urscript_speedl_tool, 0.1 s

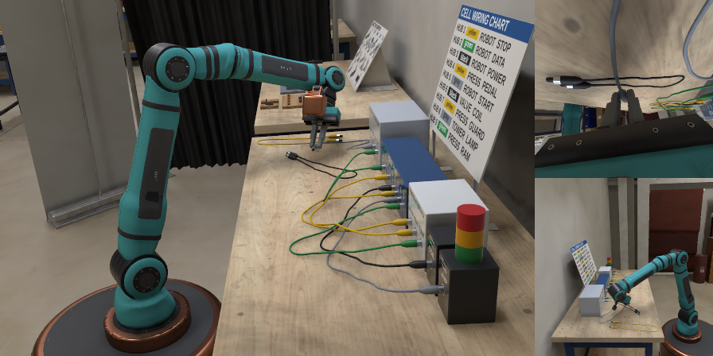R 106 553 1648, -27 73 -63, 92 1 -39, 14. Base. Camera 608, -3 37 93, 100 8 0

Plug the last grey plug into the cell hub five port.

speedl(in_tool([-0.173, 0.069, 0.086, -0.47, 0.01, -0.46]), a=5)
rq_move(255)
set_base([0.000, 0.000, 0.00])
